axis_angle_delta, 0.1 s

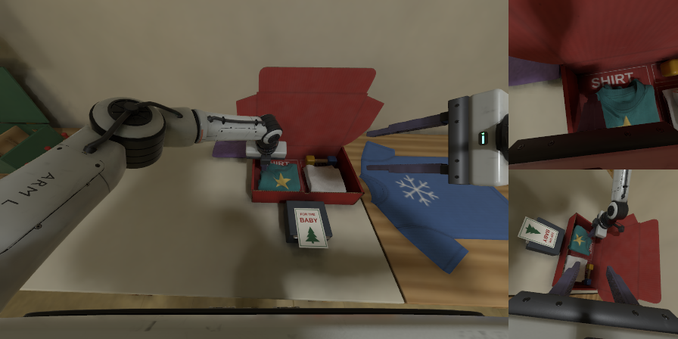R 422 -270 288, 58 42 -69, 77 0 64, 64. L 600 -40 29, 31 -1 -95, -4 -100 0, 0. Base. Head 0 50. Camera 147 0 551, 64 0 -77, 0 -100 0

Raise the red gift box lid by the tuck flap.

right position: 0.0 0.0 0.0
left position: 0.0 0.0 0.2
base: 0.0 0.0 0.0
head: 0.0 -0.1
